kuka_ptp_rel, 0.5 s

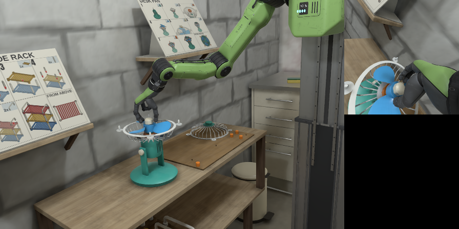R joints 14 33 84 -89 56, 478 -475 256, -16 0 -99, 43 -90 -7, 48, tips 15 15 124, 24 78 125, 7 78 125, -10 40 66. Torso joints 942. Base. Camera 1194 503 613, -63 -73 -27, -74 67 -7

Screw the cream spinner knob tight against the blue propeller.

PTP_REL {A1 -2.62, A2 0.02, A3 2.76, A4 6.62, A5 -22.47}
GRIP(47.8)
